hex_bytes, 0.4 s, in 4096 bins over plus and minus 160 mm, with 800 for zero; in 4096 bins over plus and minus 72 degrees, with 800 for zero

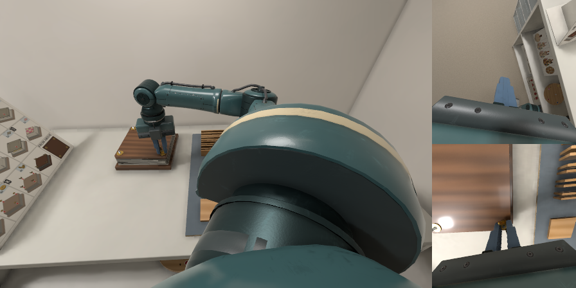R -188 440 494, 0 100 0, 98 0 18, 12. L -468 318 -138, -33 93 17, 44 0 90, 0. Base. Head -64 40. Camera 521, 0 64 77, 100 0 0

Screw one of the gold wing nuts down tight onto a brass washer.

800800800800800808BED800800800800800800FFF800800800800800
